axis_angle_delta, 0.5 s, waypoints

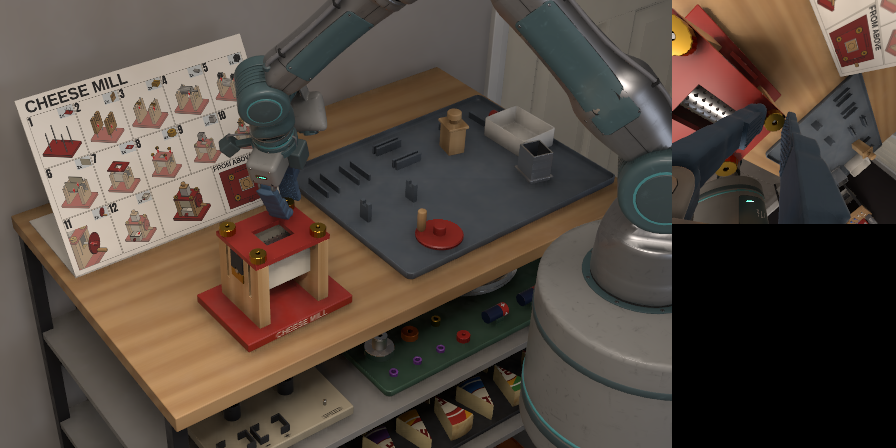R 483 316 159, 20 -28 -94, 54 -76 35, 24. Base. Camera -760 1073 1165, 67 -45 -59, -56 -83 1

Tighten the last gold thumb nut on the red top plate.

position: -0.2 -0.2 -1.2; rotation: 0.00 0.02 -1.00 10.9; gripper: 0.0
base: 0.0 0.0 0.0
